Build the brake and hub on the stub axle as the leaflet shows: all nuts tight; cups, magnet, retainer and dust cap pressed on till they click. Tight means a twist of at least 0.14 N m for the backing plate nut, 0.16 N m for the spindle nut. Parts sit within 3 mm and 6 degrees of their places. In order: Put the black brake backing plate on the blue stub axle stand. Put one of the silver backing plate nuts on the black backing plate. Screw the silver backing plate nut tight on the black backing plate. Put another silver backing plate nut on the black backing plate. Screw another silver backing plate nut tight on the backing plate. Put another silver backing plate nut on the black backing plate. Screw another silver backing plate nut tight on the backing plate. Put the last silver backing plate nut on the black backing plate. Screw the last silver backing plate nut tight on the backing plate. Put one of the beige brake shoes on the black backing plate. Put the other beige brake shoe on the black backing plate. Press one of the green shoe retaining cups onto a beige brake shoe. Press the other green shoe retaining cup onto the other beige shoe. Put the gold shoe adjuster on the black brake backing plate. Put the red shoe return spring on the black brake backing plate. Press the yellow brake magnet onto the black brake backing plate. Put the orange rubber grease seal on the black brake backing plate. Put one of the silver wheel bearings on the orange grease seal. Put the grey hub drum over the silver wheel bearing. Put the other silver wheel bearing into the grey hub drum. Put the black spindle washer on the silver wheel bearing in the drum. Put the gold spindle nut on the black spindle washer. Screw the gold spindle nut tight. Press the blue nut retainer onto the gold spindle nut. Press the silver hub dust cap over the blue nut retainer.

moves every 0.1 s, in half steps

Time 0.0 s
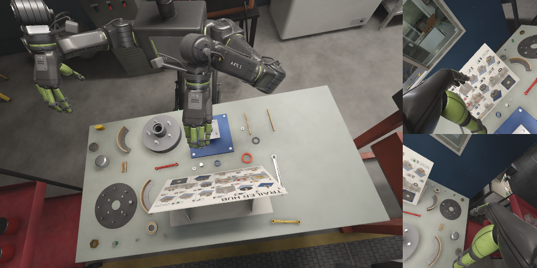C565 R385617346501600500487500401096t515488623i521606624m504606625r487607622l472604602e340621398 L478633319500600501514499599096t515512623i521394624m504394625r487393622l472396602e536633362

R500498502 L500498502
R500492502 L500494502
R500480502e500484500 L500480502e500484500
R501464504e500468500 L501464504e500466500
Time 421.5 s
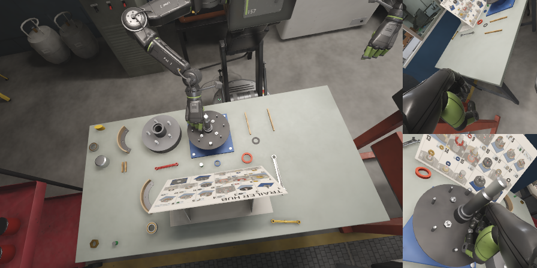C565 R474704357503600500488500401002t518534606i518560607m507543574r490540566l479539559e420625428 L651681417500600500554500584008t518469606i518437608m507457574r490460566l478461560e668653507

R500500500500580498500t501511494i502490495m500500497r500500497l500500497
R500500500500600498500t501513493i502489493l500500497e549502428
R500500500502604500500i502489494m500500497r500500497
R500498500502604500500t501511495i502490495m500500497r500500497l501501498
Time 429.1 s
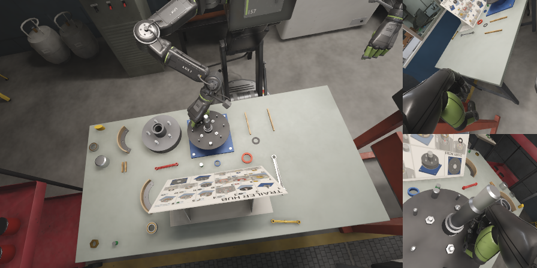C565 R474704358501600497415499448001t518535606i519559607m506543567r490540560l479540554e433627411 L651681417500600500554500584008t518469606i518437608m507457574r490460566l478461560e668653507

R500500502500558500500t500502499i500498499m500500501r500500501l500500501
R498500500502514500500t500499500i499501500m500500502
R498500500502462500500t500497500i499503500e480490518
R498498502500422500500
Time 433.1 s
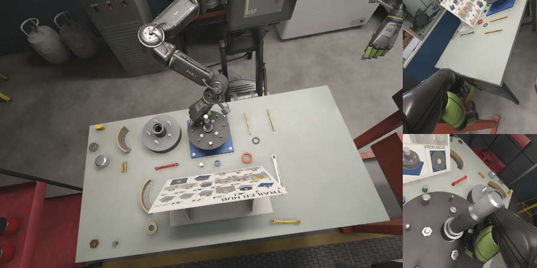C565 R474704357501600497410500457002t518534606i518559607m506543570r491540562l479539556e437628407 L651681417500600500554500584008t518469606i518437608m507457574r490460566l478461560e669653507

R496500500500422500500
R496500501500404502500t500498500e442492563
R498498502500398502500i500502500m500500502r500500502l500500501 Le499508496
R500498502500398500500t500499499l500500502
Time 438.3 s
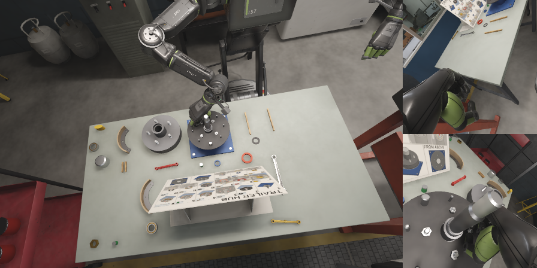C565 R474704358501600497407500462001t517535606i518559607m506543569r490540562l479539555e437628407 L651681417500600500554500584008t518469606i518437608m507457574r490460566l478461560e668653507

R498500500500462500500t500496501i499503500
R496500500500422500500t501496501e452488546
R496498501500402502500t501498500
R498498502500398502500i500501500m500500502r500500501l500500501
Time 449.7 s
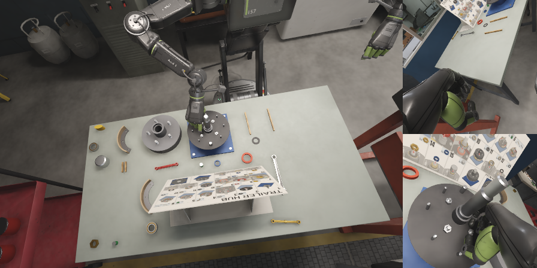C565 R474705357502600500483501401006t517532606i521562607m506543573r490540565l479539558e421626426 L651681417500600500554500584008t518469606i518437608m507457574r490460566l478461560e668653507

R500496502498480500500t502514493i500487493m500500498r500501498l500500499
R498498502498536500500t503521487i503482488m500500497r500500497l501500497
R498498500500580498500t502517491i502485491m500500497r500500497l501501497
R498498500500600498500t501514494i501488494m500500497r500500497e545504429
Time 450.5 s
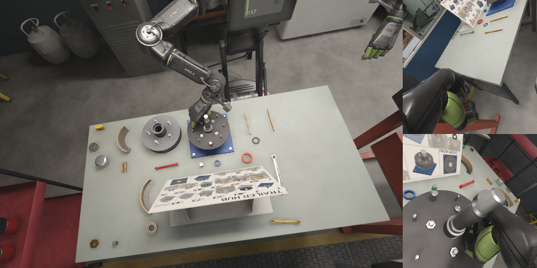C565 R474704357501600497411500455001t518535606i519558607m506543567r490540559l479540554e436628408 L651681417500600500554500584008t518469606i518437608m507457574r490460566l478461560e668653507

R495500507500512500500t497498501i499502501r500500501
R495500507500460500500t497496502i498505501
R495500507500420500500t498496501r500500501
R498498502500402500500e442488563
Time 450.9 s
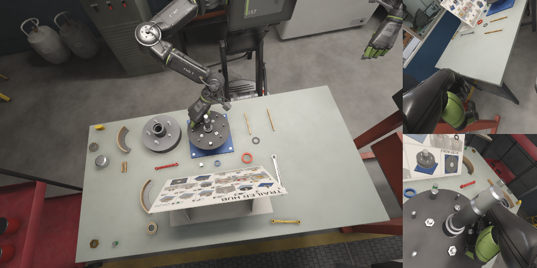C565 R474704358502600498421500438006t515532607i518562608m506543569r490540561l479540555e432628412 L651681417500600500554500584008t518469606i518437608m507457574r490460566l478461560e668654507

R498498500500396502500t500499499
R500498498498396502500m500500501
R502500502498404500500e457492567 Le500500498
R502496502496438500500
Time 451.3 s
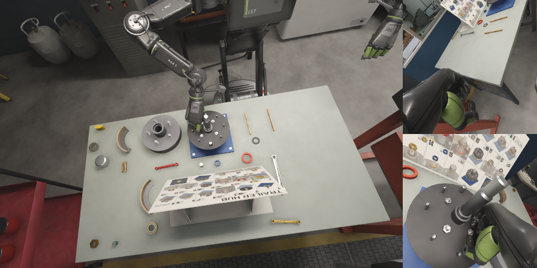C565 R474705357502600500482501402007t515531606i518563607m506543569r490540561l479540555e421626426 L651681417500600500554500584008t518469606i518437608m507457574r490460566l478461560e668653507

R502496502496476500500
Rt501500500m500500502r500500502l500500502
Rt502499500
R500498500500502500500m500500502r500500502
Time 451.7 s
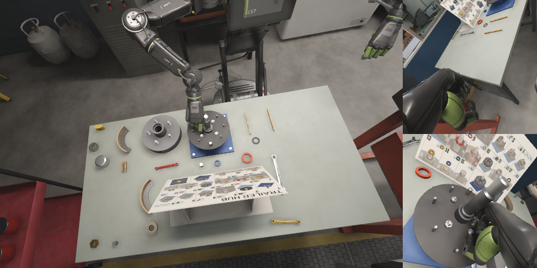C565 R474705357502600499492499400007t516531606i518563608m506543571r490540563l479540557e420626428 L651681417500600500554500584008t518469606i518437608m507457574r490460566l478461560e668653507

R498498502500524498500m500500502r500500502l500500502
R498498502500548498500m500500502r500500502
R500498502500558500500m500500502r500500502
R502496502500556500500t501505500i501495500r500500502l501500501
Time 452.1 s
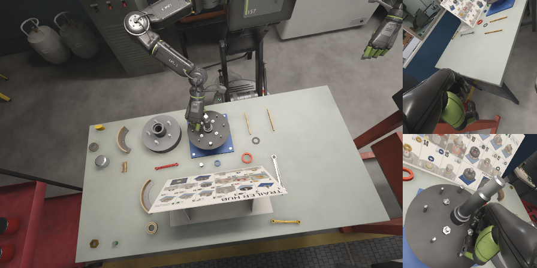C565 R474704357503600498464499407007t517530606i518563608m506543573r490540565l478539559e423627423 L651681417500600500554500584008t518469606i518437608m507457574r490460566l478461560e668653507

R502498502500534500500m500501501
R500498502500512500500i501495500
Rt500497500i500495500
Rt500498500i499500500
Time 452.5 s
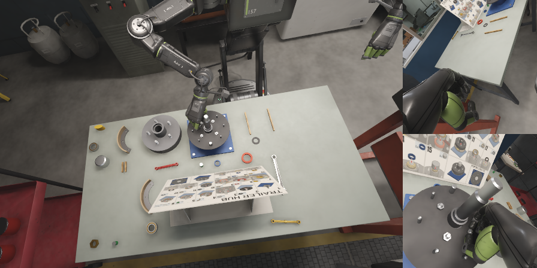C565 R474704357503600498450499413003t517533606i519559608m506544574r490540566l479539560e425627420 L651681417500600500554500584008t518469606i518437608m507457574r490460566l478461560e668653507

Rt501507496i501492495m500500499r500500498l500500499
R500500502t502517491i503485489m500500497r500500497l500500497
Rt503523486i505479484
Rm500500497r500500497l500500497
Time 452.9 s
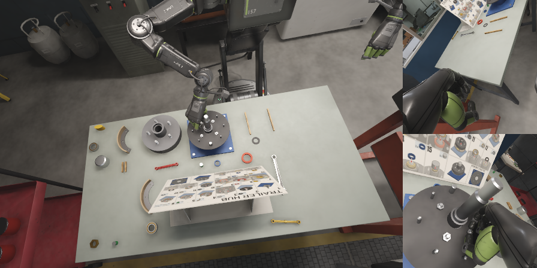C565 R474704357502600498450499413002t517534606i519558608m506544571r491540564l479540557e425627420 L651681417500600500554500584008t518469606i518437608m507457574r490460566l478461560e668653507

Rt503523486i504478484m500500497r500500497
Rm500500497l501501498
Ri505477483m500500497r499500497l501501498
R498500502500504500500t504523485m500500497l500501498e503496492
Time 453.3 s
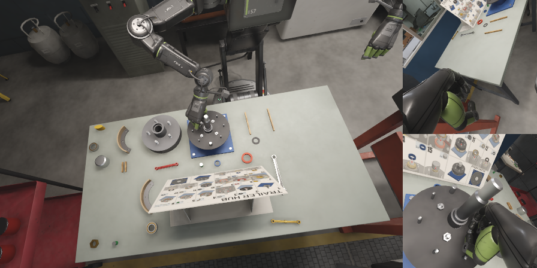C565 R474704357502600498450499413002t517534606i519558608m506544568r490540560l479540554e425627420 L651681417500600500554500584008t518469606i518437608m507457574r490460566l478461560e668653507

R498500502502524500500m500500497r500501497l500500498e515494478
R498500502502544500500
R498502504500554500500m500500497r500501498l500501498
R498502504500556500500
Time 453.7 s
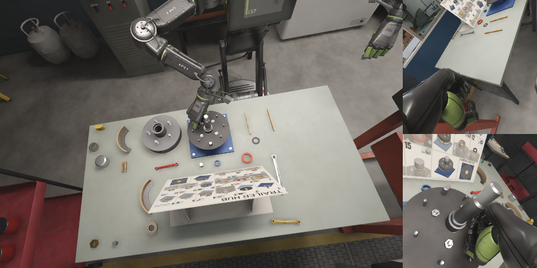C565 R474704357502600497429499429002t514534607i519558609m506544564r490541557l479541552e430627414 L651681417500600500554500584008t518469606i518437608m507457574r490460566l478461560e668653507

R497502506500546500500
R495502505500534500500m500501499r500501499e521498476
R495502507502518498500
Rt508518489i503482488
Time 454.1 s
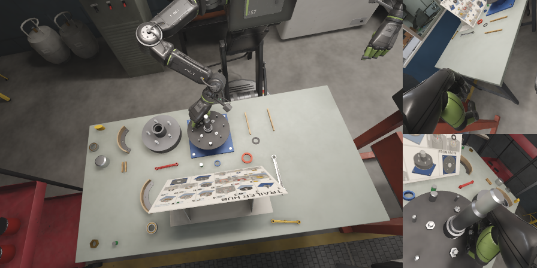C565 R474704357501600497414499449001t512535606i519558609m506545562r490542556l478542551e435627409 L651681417500600500554500584008t518469606i518437608m507457574r490460566l478461560e668654507

R495500507500502500500t503506497i501493497
R495498507t500499500i500501500m500499501r500499501
Rt499496501i499504500
R495498505502494500500t499494501i499506500
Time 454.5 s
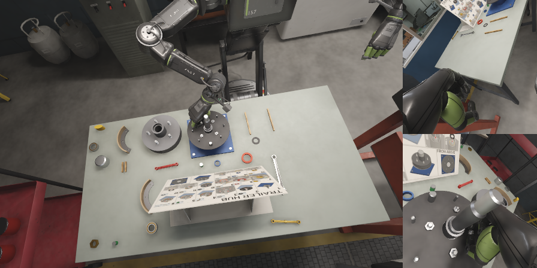C565 R474704357501600497413499450003t512533607i519559609m506544563r490541557l478542551e435627409 L651681417500600500554500584008t518469606i518437608m507457574r490460566l478461560e668654507

R498498502500464500500t502494500i499506499m500499505r500499504l501498502
R500498500498432500500t504499499m500499507l501497503
R500500500498416500500t504501499i499501499m500500508r500499507l500498505
R498498500500412500500t503501500m500501506e450494564
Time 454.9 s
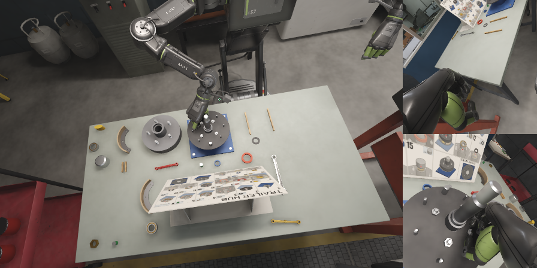C565 R474704357502600498441500419009t517529606i518565608m506543570r491540561l479539555e427627417 L651681417500600500554500584008t518469606i518437608m507457574r490460566l478461560e668654507

R498500502500412502500t501500500r499501503l500500503
R498502504498418502500m500500502r500500502
R498500502496448500500l500500502
R500496500498480498500r500500501
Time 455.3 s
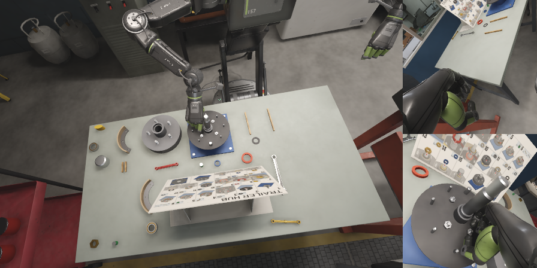C565 R474704357502600500491500400009t518529606i518565608m506543574r490540566l479539558e420627428 L651681417500600500554500584008t518469606i518437608m507457574r490460566l478461560e668653507

Rl500500502
hold
R500498502498500500500
hold
